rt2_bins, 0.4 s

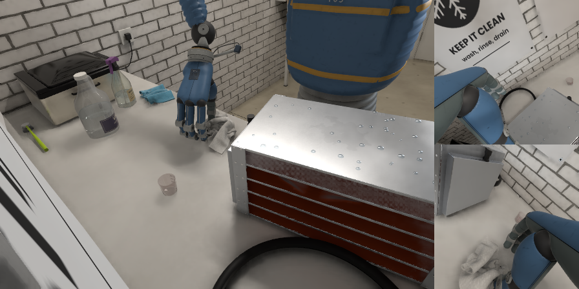R 636 -186 61, 0 0 -100, 91 42 0, 80, tips 27 22 198, 37 128 200, 7 128 200, -22 129 194. L 598 322 546, 0 0 -100, -100 0 0, 154, tips 26 17 196, 37 -167 198, 7 -168 200, -22 -169 194. Camera 1143 449 595, -52 -60 -61, -70 71 -11

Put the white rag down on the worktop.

0 128 128 133 128 128 128 99 128 132 128 128 127 128 128 127 129 128 130 128 128 128 128 128 128 128 0 128 128 128 128 128 128 128 128 128 128 128 128
